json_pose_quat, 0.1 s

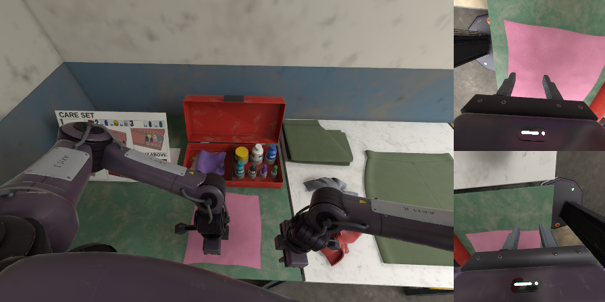R 308 -100 84, -2 8 -100, -97 -26 0, 41. L 279 110 64, 1 0 -100, 97 26 0, 57. Base. Head 17 52. Camera 128 22 758, 59 18 -79, 30 -96 0
{"right": {"position": [0.308, -0.100, 0.084], "rotation": [0.026, -0.793, 0.608, 0.035], "gripper": 0.041}, "left": {"position": [0.279, 0.110, 0.064], "rotation": [0.003, 0.608, 0.794, 0.001], "gripper": 0.057}, "base": [0.000, 0.000, 0.000], "head": [0.300, 0.902]}

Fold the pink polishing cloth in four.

{"right": {"position": [0.295, -0.081, 0.073], "rotation": [0.018, -0.793, 0.608, 0.025], "gripper": 0.048}, "left": {"position": [0.258, 0.134, 0.060], "rotation": [0.002, 0.609, 0.793, 0.001], "gripper": 0.048}, "head": [0.301, 0.902]}
